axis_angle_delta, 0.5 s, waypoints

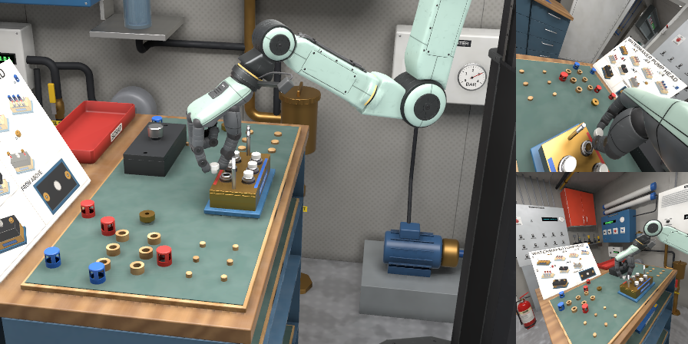R 573 95 102, 3 1 -100, 98 22 3, 4, tips 19 39 149, 22 72 150, 8 53 81, -13 49 72. Base. Camera 672 1443 720, -12 -90 -43, -99 13 1

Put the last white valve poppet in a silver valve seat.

position: -2.4 -0.2 0.0; rotation: -0.06 0.99 0.13 0.6; gripper: 0.0; thumb: 0.1 1.0 -0.3; index: 0.1 -1.0 -0.3; middle: 0.0 0.1 -0.4; ring: 0.0 0.2 -0.4
